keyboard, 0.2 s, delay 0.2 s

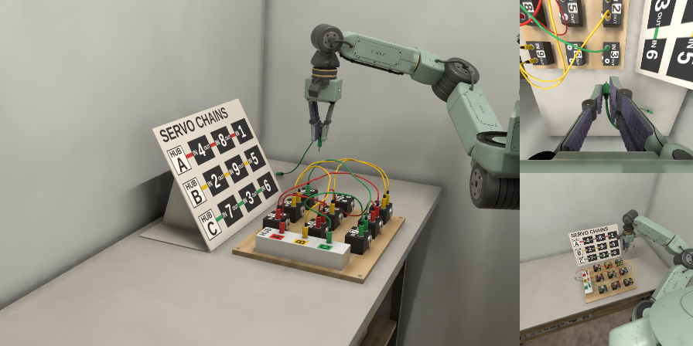R 172 402 1617, 0 100 1, -91 -1 41, 9. Base. Camera 604, 1 30 95, 100 -3 0

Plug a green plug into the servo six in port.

> d26 f2 s31 i3 l1 x5
